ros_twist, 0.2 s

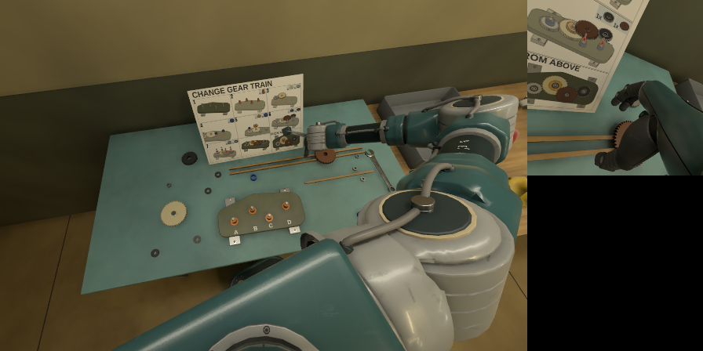R 461 -398 929, 1 0 -100, 75 -67 1, 73, tips 14 3 124, 24 91 125, 6 91 125, -10 40 66, -21 39 59. Base. Camera 109 -33 1616, 40 -19 -90, -43 -90 0

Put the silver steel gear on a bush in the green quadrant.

twist: {linear: {x: 0.087, y: -0.224, z: -0.026}, angular: {x: 0.00, y: 0.03, z: -0.26}}
gripper: {position: 0.073}
thumb: {thumb_x: 0.000, thumb_y: 0.000, thumb_z: 0.000}
index: {index_x: 0.000, index_y: 0.000, index_z: 0.000}
middle: {middle_x: 0.000, middle_y: 0.000, middle_z: 0.000}
ring: {ring_x: 0.000, ring_y: 0.000, ring_z: 0.000}
little: {little_x: 0.000, little_y: 0.000, little_z: 0.000}
cmd_vel: {linear: {x: 0.000, y: 0.000}, angular: {z: 0.00}}
